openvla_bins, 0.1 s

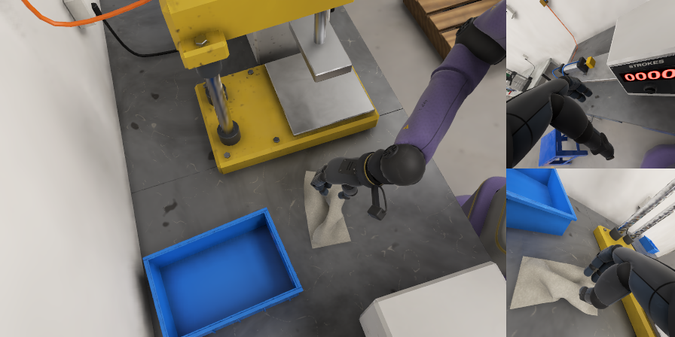R 174 48 863, 9 44 89, -88 -38 28, 19, tips 18 25 104, 26 60 106, 7 60 106. L 527 221 546, 14 39 91, 47 -84 28, 83, tips 17 11 104, 26 -92 107, 7 -92 107. Camera 868, -11 -45 -89

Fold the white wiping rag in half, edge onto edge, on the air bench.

127 128 129 127 122 116 99 128 128 128 128 128 128 128 128 128 128 128 128 128 128 128 255 128 128 128 128 128 128 128 128 128
